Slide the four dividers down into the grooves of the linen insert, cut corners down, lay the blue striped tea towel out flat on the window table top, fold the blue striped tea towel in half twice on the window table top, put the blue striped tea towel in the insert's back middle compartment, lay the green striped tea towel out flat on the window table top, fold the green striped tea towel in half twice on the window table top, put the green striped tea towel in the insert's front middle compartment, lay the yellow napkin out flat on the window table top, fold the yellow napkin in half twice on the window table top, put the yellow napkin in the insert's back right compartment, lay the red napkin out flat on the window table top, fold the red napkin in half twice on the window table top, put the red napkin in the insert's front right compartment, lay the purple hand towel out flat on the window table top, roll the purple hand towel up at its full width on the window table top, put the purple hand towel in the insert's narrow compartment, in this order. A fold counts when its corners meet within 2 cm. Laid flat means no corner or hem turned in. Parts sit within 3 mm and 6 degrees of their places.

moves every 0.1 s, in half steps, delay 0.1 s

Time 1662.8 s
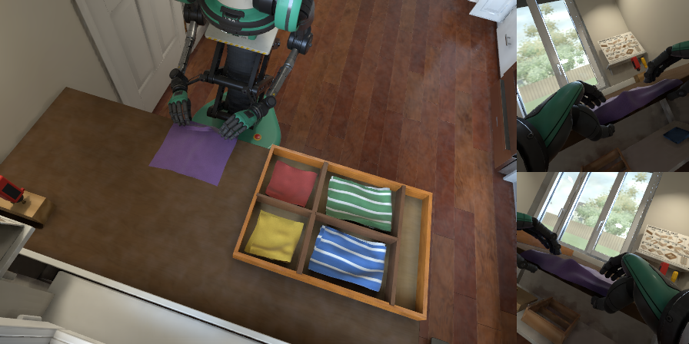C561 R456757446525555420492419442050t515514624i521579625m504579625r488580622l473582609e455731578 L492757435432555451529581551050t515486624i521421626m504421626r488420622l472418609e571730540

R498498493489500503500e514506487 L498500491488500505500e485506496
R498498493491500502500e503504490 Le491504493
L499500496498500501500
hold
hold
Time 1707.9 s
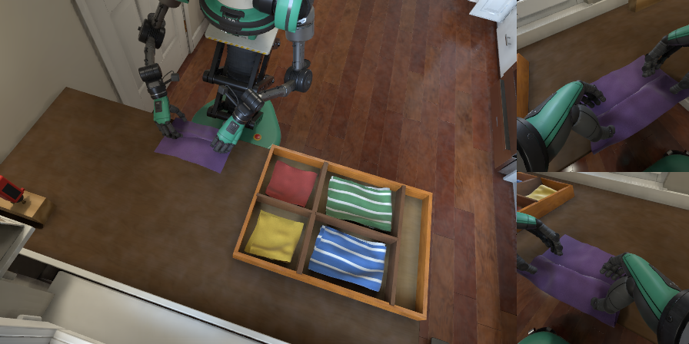C561 R452750434551586500480513403054t515512624i521581625m504582625r488582621l472583609e413729538 L487749422469591527545489588053t515488624i521419625m504419625r488418622l473416609e566736489

R503498505497500503500t500499500i500501500m500501500r500501500l500501500 L501498504495500503500t500501500i500499500m500499500r500499500l500499500
R504496509492500506500 L502496509493500504500
R506494514489498509500i500501500l500501500 L504494516489500503500
R508494517487498511500 L505494520486500504500
R509494519482498513500 L504492524481500507500
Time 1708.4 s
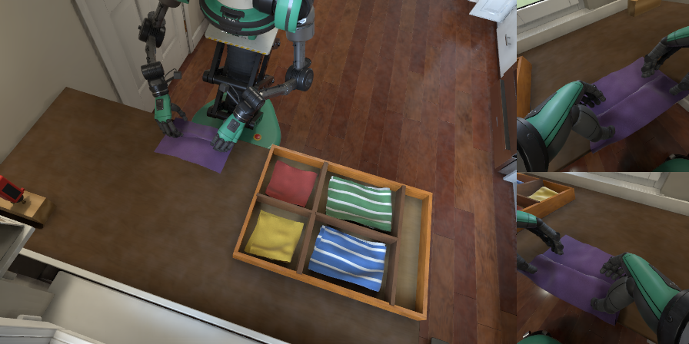C561 R452749435548588497480507402055t515512624i521582625m504582625r488582621l472585609e413729540 L488749424468592522546494589055t515488624i521418625m504418625r488417622l473415609e568736492

R510494524479498515500 L506492524479500507500
R510492524479498515500 L505494526479500507500
R510492524479498515500 L505496526479500507500
R510494522479498515500 L503496526479502509500
R509498521477498514500 L504496524477502508500
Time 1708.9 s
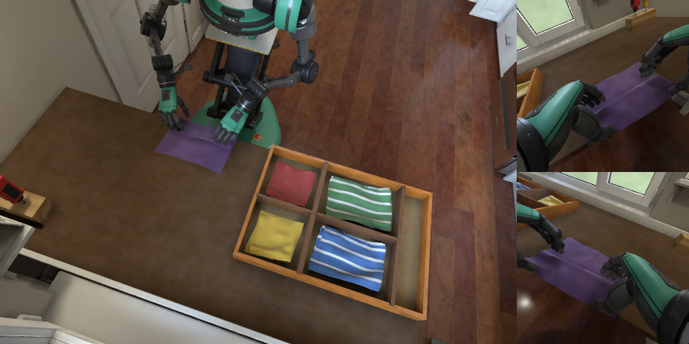C561 R454747440537591482482488402056t515512624i521582625m504582625r488582621l472585609e413729551 L489747429462592506545513588055t515488624i521418625m504418625r488417622l473415609e575736504

R507500519476498512500 L503500519477500508500
R505504518476498510500 L504504516475500507500
R504504514476500510500 L504504514474500509500
R503506511475500507500 L504506514474500509500
R504506514475500507500 L504506514474500509500
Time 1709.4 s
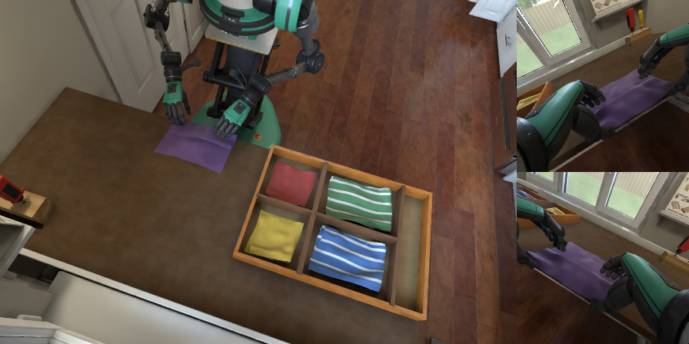C561 R456748444527589463485466407056t515512624i521582625m504582625r488582621l472585609e416728563 L489747433456589487544535583055t515488624i521418625m504418625r488417622l473415609e581734517

R504508516475500507500 L504506516475500507500
R504508514475500507500 L504506516475498507500
R504508514475500507500 L504506514474500509500
R504506514474500509500 L504506514476500510500
R504506514474500509500 L505508512477500508500
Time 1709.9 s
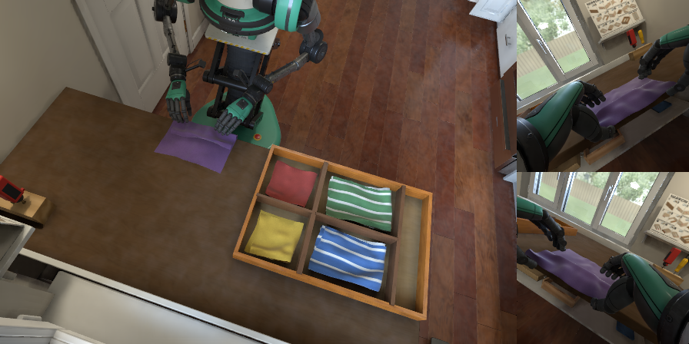C561 R456749447521580444489445417056t515512624i521582625m504582625r488582621l472585609e424727576 L490748437449580467541556572055t515488624i521418625m504418625r488417622l473415609e585730529

R505508512475500507500 L503510511475500507500
R504510509475500507500 L503510511474500509500
R504512507475500507500 L502512509474500509500
R502512507475502507500 L502512507474500509500
R502514507474502509500 L501514504475500507500
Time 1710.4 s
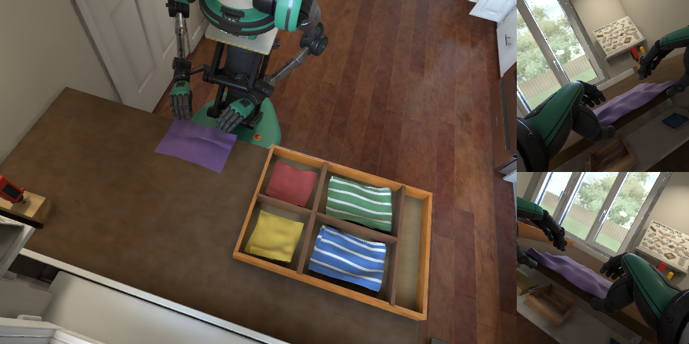C561 R457751449515565426494425434056t515512624i521582625m504582625r488582621l472585609e442727584 L491750439443565449535575556055t515488624i521418625m504418625r488417622l473415609e584727537

R502514507474500509500 L500514506475500507500
R503512505475500507500 L500512506475500507500
R503512505475500507500 L502512507476500510500
R503512505475500507500 L501512504476500510500
R501512502475500507500 L500512500477500508500
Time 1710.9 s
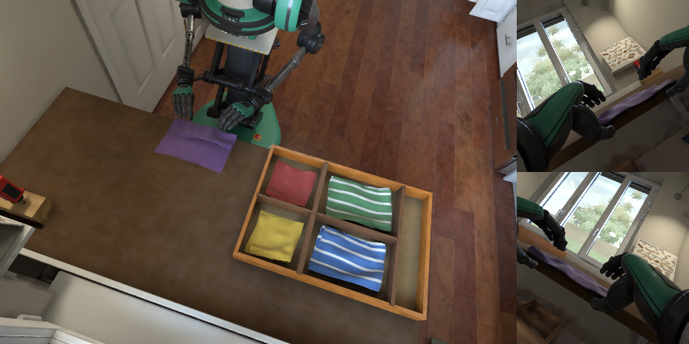C561 R458753450511549414500413450056t515512624i521582625m504582625r488582621l472585609e452728584 L491752440439549437529587539055t515488624i521418625m504418625r488417622l473415609e582727539

R497510489482500505500e499514475 L495510488482500505500
R493506475489500503500e477518471 L493506475489500503500
R491496473e472514475 L489496474
R491488479 L491488479
R497484489 L497484489500500500500
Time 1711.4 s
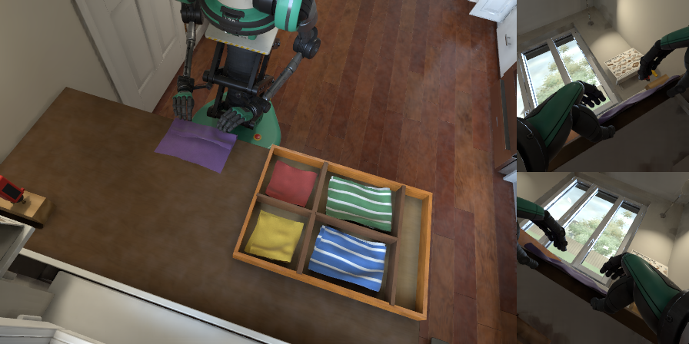C561 R457754447509537407503407463056t515512624i521582625m504582625r488582621l472585609e452731578 L490754436437537431525593527055t515488624i521418625m504418625r488417622l473415609e578731535

R499486496 L501486496
L500490500
hold
Rt500501500
hold
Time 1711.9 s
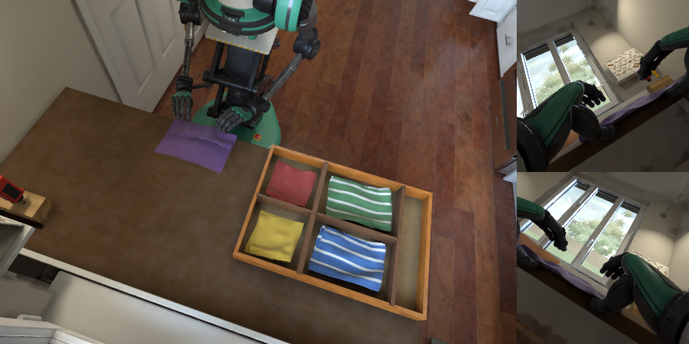C561 R456752445509537408503407463056t515511624i521582625m504582625r488582621l472585609e450731578 L489751435437537431525593527055t515488624i521418625m504418625r488417622l473415609e578731534

R500498500
R500494500 L502496501
R500488500 L501490502
R499484502499498502500 L501484502
R499482502 L500480500500498500500
R497484497504500499500 L498484493505498497500
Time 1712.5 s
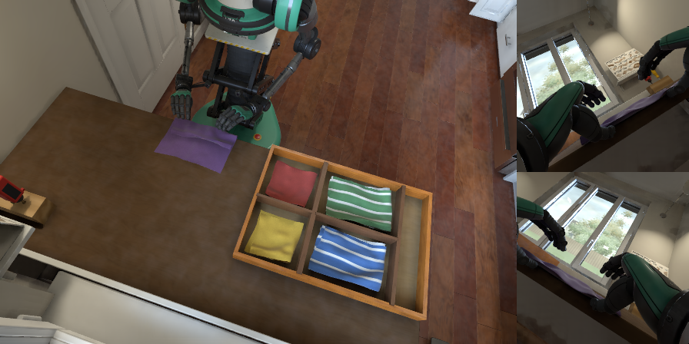C561 R456749445509537408504407463056t515511624i521582625m504582625r488582621l472585609e450731578 L490749435437537431525593527055t515488624i521418625m504418625r488417622l473415609e578731534

R496486491512500495500 L496486491512500495500
R498492487517500492500 L496492486518500495500
R496494486519500493500 L496494486518500495500
R495496488516500496500 L495496488516500496500
R496498491511500497500 L496498491512500495500
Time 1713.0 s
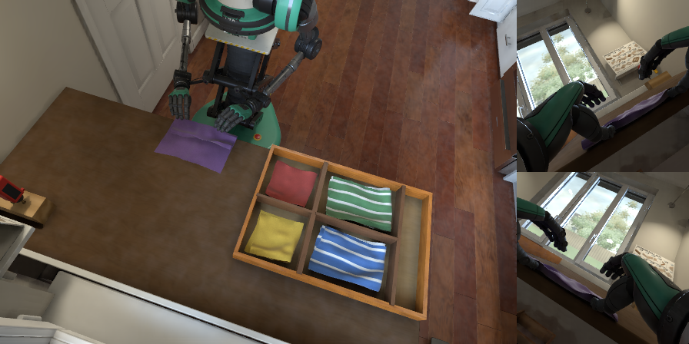C561 R455747443511546412500411454056t515511624i521582625m504582625r488582621l472585609e446730579 L489747433439547436528588537055t515488624i521418625m504418625r488417622l473415609e579731534

R500498494507500498500
hold
R500500500
hold
hold
hold
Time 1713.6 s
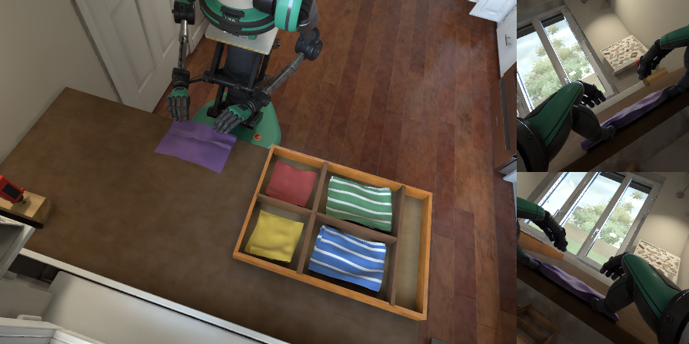C561 R455747442512551415499414449056t515511624i521582625m504582625r488582621l472585609e443731578 L488747432440551438530586542055t515488624i521418625m504418625r488417622l473415609e580731533

R499502502507500498500t500505500i500495500m500495500r500495500l500494500 L502502501507500498500t500494500i500505500m500505500r500505500l500506500
R501506504512500495500 L501506502513500498500
R501508504514500496500t500505500i500495500m500495500r500495500l500495500 L503508503516500496500i500505500m500505500r500505500l499506500
R499510504516500496500t500504500i500495500m500495500r500495500l500495500 L503510503516500494500t500496500i500505500m500505500r500505500l499506500
R498510501516500494500t500504500i500495500m500495500r500495500l500495500 L504510501516500494500i500505500m500504500r500505500l500506500
R499508502516500494500t500504500i500495500m500495500r500496500l500495500 L504508501516500494500t500497500i500505500m500504500r500505500l500506500
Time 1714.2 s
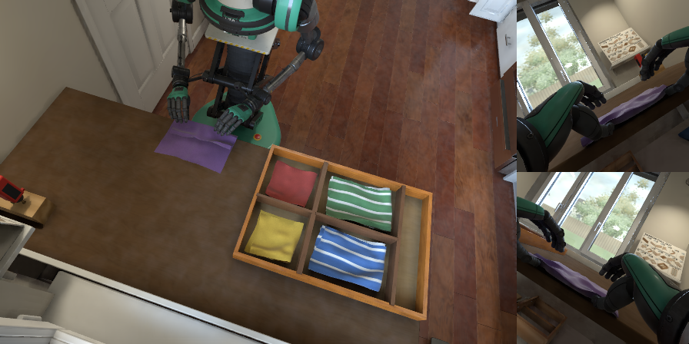C561 R455749443513559420497420441044t515517624i521576625m504576625r488576621l472577609e440730579 L489749432442559444533580550043t515482624i521425625m504424625r488424622l472423609e581730532

R499508502516500494500t500504500i500495500m500495500r500496500l500495500 L504508501516500494500t500497500i500505500m500504500r500505500l500506500
R501508502516500494500t500504500i500495500m500495500r500496500l500495500 L504508501516500494500t500496500i500505500m499504500r500505500l500505500
R499508502516500496500t500504500i500495500m500495500r500496500l500495500 L504508501516500496500t500496500i500505500m499504500r500505500l500505500
R499510504514500496500t500504500i500495500m500495500r500496500l500495500 L504508501514500496500t500496500i500505500m500504500r500505500l500505500
R499506504509500496500t500503500i500495500m500495500r500496500l500495500 L502504501509500496500t500496500i500505500m500504500r500505500l500505500
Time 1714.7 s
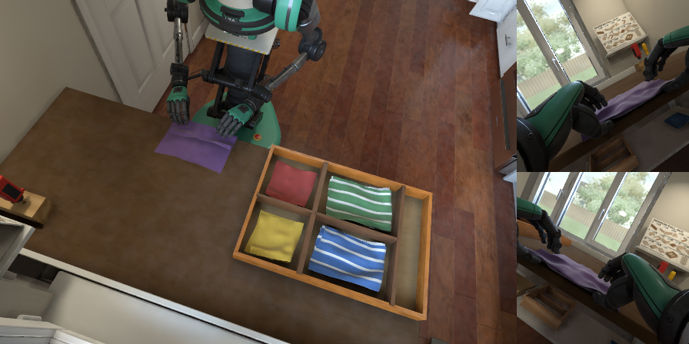C561 R455752444517570430493430429026t516526624i521567626m504567625r488568621l472568609e434729578 L490752433445570454536569562029t515477624i521434625m504431625r488433622l472433609e584730530

R499504502t499502500i500494500m500495500r500496500l501495500 Lt500496500i500505500m500504500r500505500l500504500
Rt499502501i500494500m500495500r500496500l501495500 Lt500496500i500505500m500504500r500505500l500504500
Ri500494500m500495500r500496500l500495500 Lt500496500i500505500m500504500r500505500l500504500
Rt499503501i500494500m500495500r500496500l500495500 Lt499496500i500505500m500505500r500505500l500504500
Rt500505500i500494500m500495500r500496500l500495500 Lt499495500i500505500m500505500r500505500l500504500
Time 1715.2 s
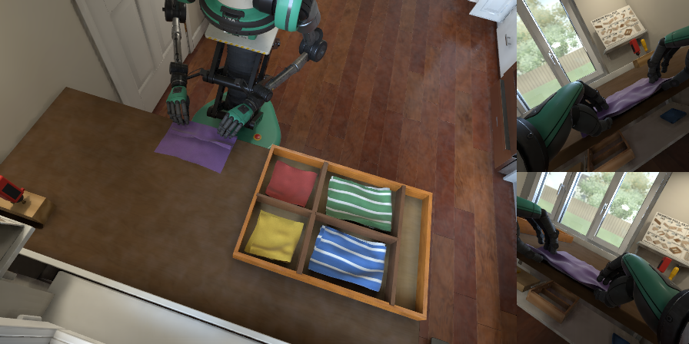C561 R455753444518571432492432427013t515531624i521558626m504560625r488563621l473561609e433729578 L490752433446572456537567564017t516471624i521441625m504437625r488440622l472440609e584730530

Rt500506500i500494500m500495500r500496500l500495500 Lt500495500i500505500m500505500r500505500l500504500
Rt500506500i500494499m500495500r500496500l500495500 L500500500t500495500i500506500m500505500r500506500l500504500
Rt500506500i500493498m500495500r500496500l500495500 Lt500495500i500506499m500505500r500506500l500505500
Rt500506500m500494500r500496500l500495500 Lt500495500i500506498m500505500r500506500l500505500
Rt500508500m500494500r500496500 Lt500495500m500505500l500505500
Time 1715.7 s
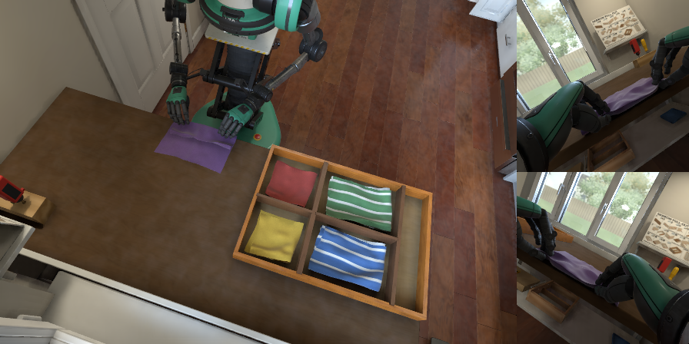C561 R455753444518571432492432427000t515537625i522551626m504551626r488556621l472552609e433729578 L490752433446572456537567564001t515464625i521449625m504446625r488449622l472447609e584730530

Rt500507498i499498499m500499499r500494500 Lt500494500i500504499m500505500r500503499
Rt501511496i499494498m501498498r500493500 Lt500495499m500506499
Rt501517495i499490497m501494498 Lt500492498i499503499m500503499
Rt501519494i499489496m501494498 Lt501486496i499507498m501504498
Lt501482494i499508497m501504497
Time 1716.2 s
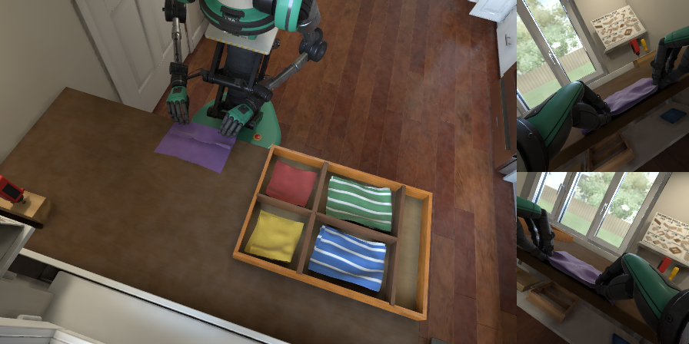C561 R455753444518571432492432427000t515539626i522551626m504549626r488548622l472549609e433729578 L490752433446572456537567564000t515464626i521449626m503450626r488453621l472451609e584730530

Rt501518494 Li499509497
Rm500494497
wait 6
R501500502 L501500502
R503500505 L501500504
R504500507 L502502507
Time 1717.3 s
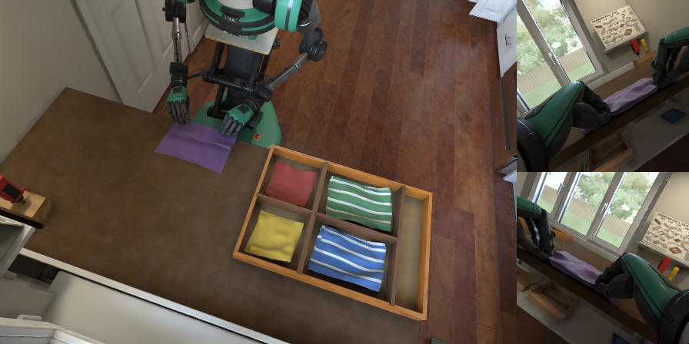C561 R455753444518571432492432427000t515539626i522551626m504549626r488547621l472549609e433729578 L490752433446572456537567564000t515463625i521449626m504449626r488453621l472451609e584730530

R504500509 L503502511
R503500511 L502502513
R503500511 L503502511
R503500511 L502502509
R504500507 L502502507
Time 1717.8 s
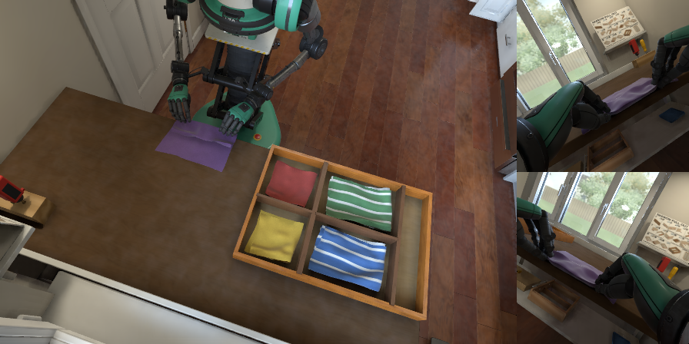C561 R456753447518571432492432427000t515539626i522551626m504549626r488547621l472549609e435728580 L491753436446572456537567564000t515463625i521449626m504449626r488453621l472451609e584729532

hold
hold
hold
R499498498502500499500 L499496498502500499500
R497496495507500498500 L499492496505500497500
R496490493509500496500 L498488491509500498500
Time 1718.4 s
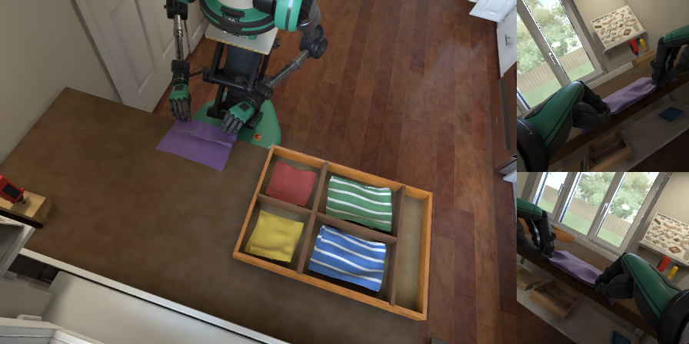C561 R456753447518573434491434425000t515539626i522551626m504549626r488547621l472549609e434728580 L491753436447573457538566565000t515463625i521449626m504449626r488453621l472451609e585729533

R496488493511502497500 L498486491511500497500
R494486490516502496500 L497484489514500496500
R495482488518500495500 L497482489516500494500
R496482486518500495500 L497482489518500495500
R496482486518500495500 L497482489518500495500
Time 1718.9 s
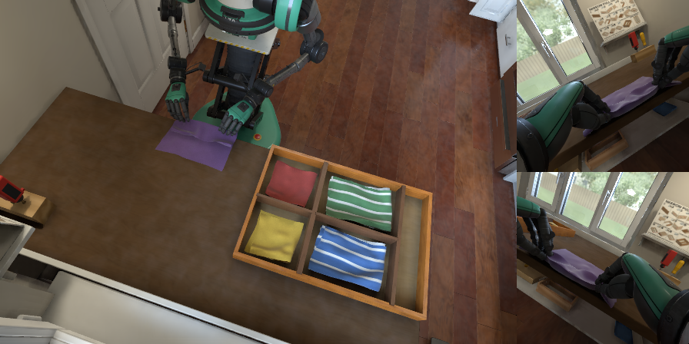C561 R455750445521580444488445417000t515540626i522551626m504549626r488547621l472549609e427729575 L490749434449580467540555573000t515463625i521449626m504449626r488453621l472451609e585731526

R496484486518500495500 L495482488516500494500
R496484484516500494500 L496482486516500494500
R495486482516500494500 L494484484518500495500
R495486482518500495500 L495486482519500493500
R493488481519500493500e470500452 L493488479519500493500
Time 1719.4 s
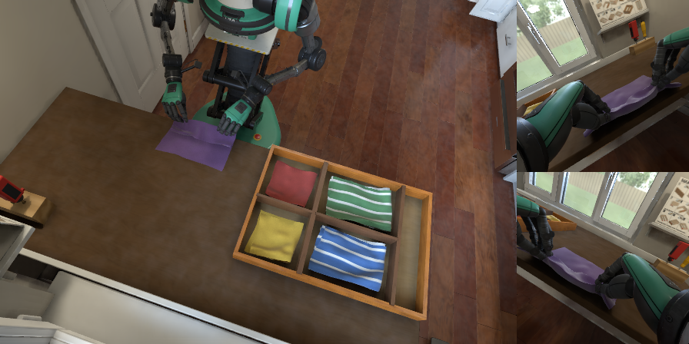C561 R454747442525586455486458411000t515540626i522551626m504549626r488547621l472549609e422730567 L489745431453586479542543580000t515462625i521449626m504449626r488453621l472451609e583733519

R493488481519500493500 L493488479518500495500
R491488481518500495500 L493488479518500495500
R493488479518500495500 L493488479516502494500
R494490477518500495500 L493490479516500494500
R494492477516500494500 L493494479518500495500
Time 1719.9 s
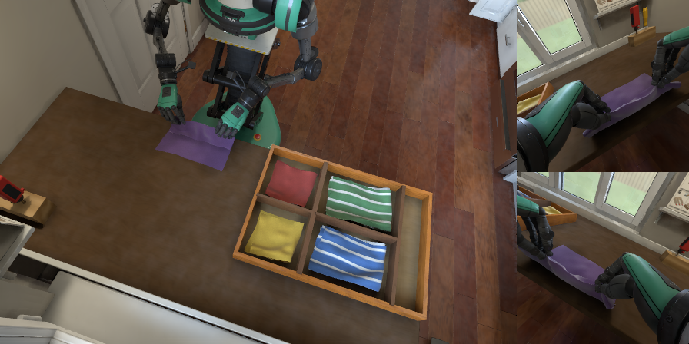C561 R452744437529591470484474405000t515540626i522551626m504549626r488547621l472549609e416730554 L488743426458590493545527585000t515462625i521449626m504449626r488453621l472451609e578735506

R491496479516500494500 L491496479518500495500
R492496477518500495500 L492496477517500492500
R492498477518500495500 L492500477517500492500
R491502474518500495500 L493502475518500495500
R491504474518500495500 L493502475518500495500
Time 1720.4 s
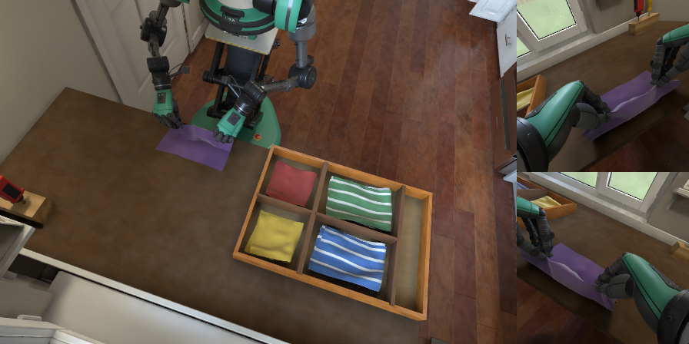C561 R451744432534593485483490402000t515540626i522551626m504549626r488547621l472549609e414730541 L486743421463593508545511588000t515462625i521449626m504449626r488453621l472451609e571736494

R493502475516500494500 L493502475518500495500
R492506477516500494500 L492504477516500494500
R492508477518500495500 L494506477516500494500
R492512477518500495500 L494512477518500495500
R492514477516500494500 L494516477518500495500
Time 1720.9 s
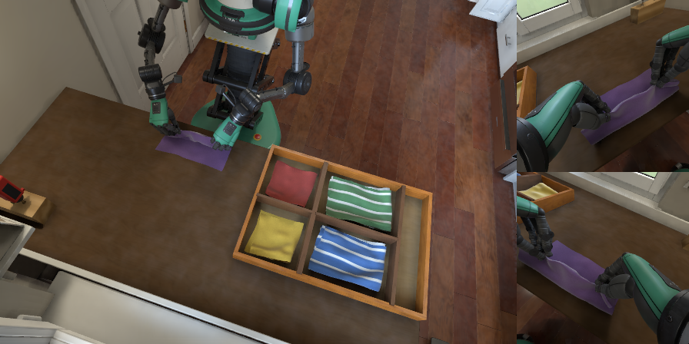C561 R449745426539592499483507402000t515540626i522551626m504549626r488547621l472549609e414728530 L484744415468592523546494589000t515462625i521449626m504449626r488453621l472451609e564734484

R494518477516500494500 L492518477516500494500
R493518479516500494500 L493518479516500494500
R495518482516500494500 L495516482514500494500
R496514486514500496500 L494512486512500495500
R495510488509500498500 L495508488509500496500
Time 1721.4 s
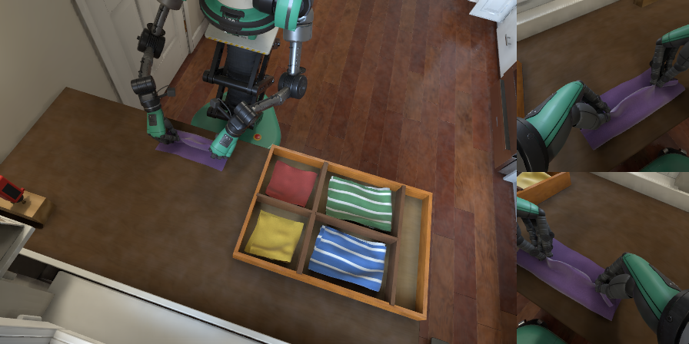C561 R447750421544589513484522404000t515540626i522551626m504549626r488547621l472549609e416726520 L483749410472589536545479587000t515462625i521448626m504449626r488453621l472451609e559731476

R498506493504500499500 L498506493507500498500
R499502498
hold
L500500500
R500500500
hold
R501500502499500502500 L501500502496500499500
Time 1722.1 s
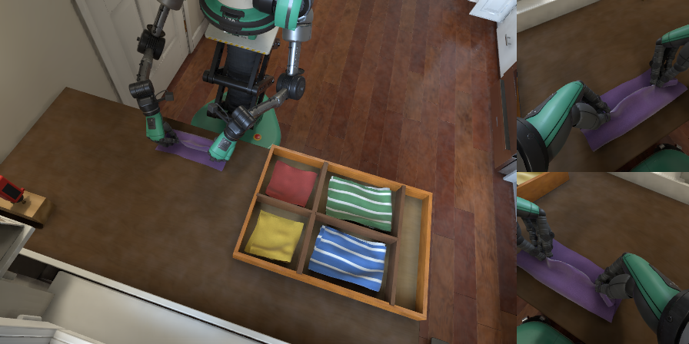C561 R447751420545588516484525405000t515540626i522551626m504549626r488547621l472549609e416725517 L482750409473588540545475586000t515462625i521448626m504449626r488453621l472451609e556730473

R505498505496500505500 L503500505492500498500
R506498510493500509500 L504500509490502497500
R507498512493498510500 L504500514488502497500
R509500513493498510500 L504502514487502496500
R509502513490498512500 L504504514485502496500
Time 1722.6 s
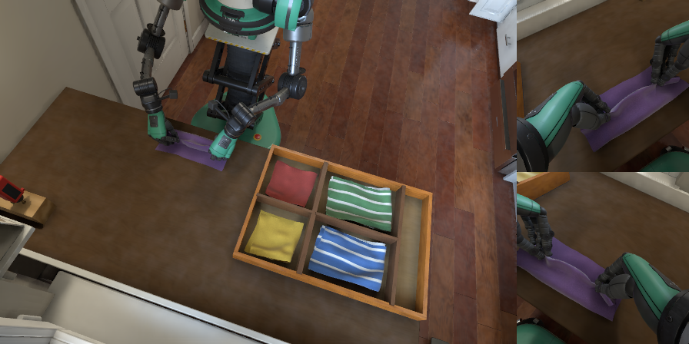C561 R448751422539591512484520403000t515540626i522551626m504549626r488547621l472549609e416726520 L483750411476591533545481587000t515462625i521448626m504449626r488453621l472451609e559731476

R507506512490498512500 L504506514487502496500
R507508512491498510500 L502510513487502496500
R505508512491500510500 L501510511486500498500
R503510511491500510500 L503512511488500499500
R504508509493498509500 L503510511490500497500
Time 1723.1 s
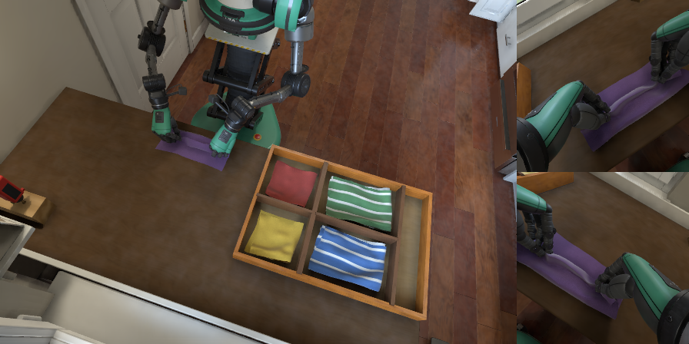C561 R449753424531595505483511402000t515540626i522551626m504549626r488547621l472549609e416728525 L484752413479595522546490588000t515462625i521448626m504449626r488453621l472451609e562733480

R502508507496498505500 L502512509494502498500
R501504502
L499510502501500498500
hold
hold
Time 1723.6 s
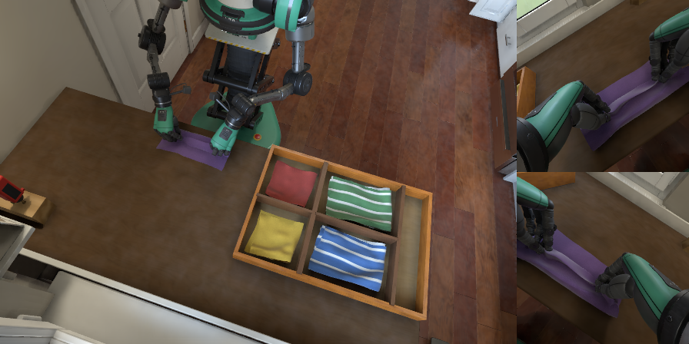C561 R449754426526596502483507402000t515540626i522551626m504549626r488547621l472549609e415728527 L484753414479596517546495589000t515462625i521449626m504448626r488453621l472451609e564733482

R501502502 L501508504
R503502505 L502508507
R504502509 L503510511
R504502514 L504510514
R505502518 L506506516
